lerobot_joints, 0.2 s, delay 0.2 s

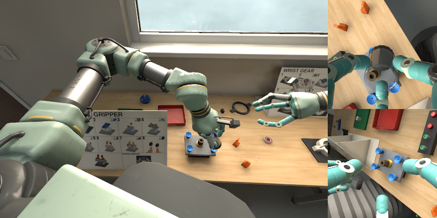R joints 94 53 -102 82 -55 76 -99, 534 -202 1133, -4 80 -60, -5 -60 -80, 60, tips 0 -38 146, 33 19 147, -33 19 146. L joints 93 23 -96 124 -118 67 -78, 382 -57 1087, 4 -48 -88, -96 -26 9, 36, tips 0 24 146, 22 -14 146, -23 -14 146. Torso joints 485. Base. Head 21 49. Camera 100 26 1518, 61 24 -75, 36 -93 0
{"right_j1.pos": 93.6, "right_j2.pos": 53.3, "right_j3.pos": -102.1, "right_j4.pos": 82.0, "right_j5.pos": -55.0, "right_j6.pos": 75.9, "right_j7.pos": -98.6, "right_grip.pos": 42, "right_thumb_x.pos": 0.0, "right_thumb_y.pos": -38.0, "right_thumb_z.pos": 146.4, "right_index_x.pos": 33.0, "right_index_y.pos": 19.1, "right_index_z.pos": 146.7, "right_middle_x.pos": -32.6, "right_middle_y.pos": 18.8, "right_middle_z.pos": 146.4, "left_j1.pos": 92.7, "left_j2.pos": 23.4, "left_j3.pos": -96.2, "left_j4.pos": 124.0, "left_j5.pos": -118.4, "left_j6.pos": 67.0, "left_j7.pos": -78.4, "left_grip.pos": 25, "left_thumb_x.pos": 0.0, "left_thumb_y.pos": 24.2, "left_thumb_z.pos": 146.2, "left_index_x.pos": 22.4, "left_index_y.pos": -13.7, "left_index_z.pos": 145.8, "left_middle_x.pos": -23.2, "left_middle_y.pos": -13.9, "left_middle_z.pos": 146.1, "t1.pos": 485.5, "forward.pos": 0.0, "left.pos": 0.0, "turn_left.pos": 0.0, "pan.pos": 21.1, "tilt.pos": 48.7}

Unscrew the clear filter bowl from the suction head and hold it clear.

{"right_j1.pos": 80.3, "right_j2.pos": 53.2, "right_j3.pos": -92.2, "right_j4.pos": 76.7, "right_j5.pos": -39.3, "right_j6.pos": 78.3, "right_j7.pos": -112.3, "right_grip.pos": 42, "right_thumb_x.pos": 0.0, "right_thumb_y.pos": -37.5, "right_thumb_z.pos": 146.8, "right_index_x.pos": 32.7, "right_index_y.pos": 18.6, "right_index_z.pos": 146.2, "right_middle_x.pos": -32.3, "right_middle_y.pos": 18.9, "right_middle_z.pos": 146.6, "left_j1.pos": 87.9, "left_j2.pos": 30.2, "left_j3.pos": -88.5, "left_j4.pos": 114.3, "left_j5.pos": -103.8, "left_j6.pos": 55.6, "left_j7.pos": -99.3, "left_grip.pos": 15, "left_thumb_x.pos": 0.0, "left_thumb_y.pos": 7.8, "left_thumb_z.pos": 138.9, "left_index_x.pos": 3.7, "left_index_y.pos": -2.4, "left_index_z.pos": 136.8, "left_middle_x.pos": -2.9, "left_middle_y.pos": -0.3, "left_middle_z.pos": 136.1, "t1.pos": 486.0, "forward.pos": 0.0, "left.pos": 0.1, "turn_left.pos": 0.0, "pan.pos": 21.1, "tilt.pos": 48.6}
